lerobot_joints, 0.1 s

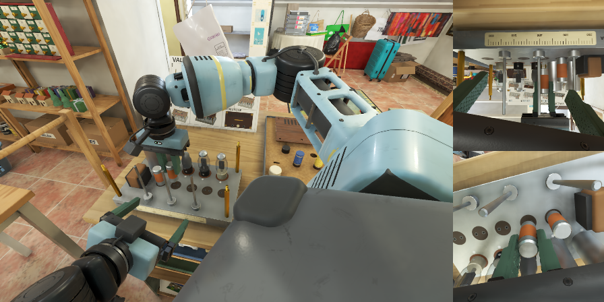R joints -49 127 75 106 97 -85 118, 498 -284 951, 0 0 -100, 92 39 0, 24. L joints 108 14 -99 117 -156 40 -129, 412 -170 954, 33 -83 -45, 94 26 20, 110. Torso joints 406. Base. Head -55 40. Camera 163 -70 1321, 44 -63 -64, -82 -57 0
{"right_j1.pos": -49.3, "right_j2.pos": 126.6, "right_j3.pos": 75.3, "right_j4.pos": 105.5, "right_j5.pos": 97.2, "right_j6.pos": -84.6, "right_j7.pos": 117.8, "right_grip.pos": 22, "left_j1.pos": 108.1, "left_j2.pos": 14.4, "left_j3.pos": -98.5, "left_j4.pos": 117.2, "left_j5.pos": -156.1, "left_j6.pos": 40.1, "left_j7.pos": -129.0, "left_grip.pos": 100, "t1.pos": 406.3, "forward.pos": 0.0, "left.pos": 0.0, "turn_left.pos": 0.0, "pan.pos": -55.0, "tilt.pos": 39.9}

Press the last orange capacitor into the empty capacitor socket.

{"right_j1.pos": -49.3, "right_j2.pos": 126.6, "right_j3.pos": 75.2, "right_j4.pos": 105.5, "right_j5.pos": 97.1, "right_j6.pos": -84.4, "right_j7.pos": 117.8, "right_grip.pos": 16, "left_j1.pos": 108.1, "left_j2.pos": 14.4, "left_j3.pos": -98.5, "left_j4.pos": 117.3, "left_j5.pos": -156.0, "left_j6.pos": 40.1, "left_j7.pos": -129.0, "left_grip.pos": 100, "t1.pos": 406.3, "forward.pos": 0.1, "left.pos": 0.0, "turn_left.pos": 0.0, "pan.pos": -54.9, "tilt.pos": 39.9}
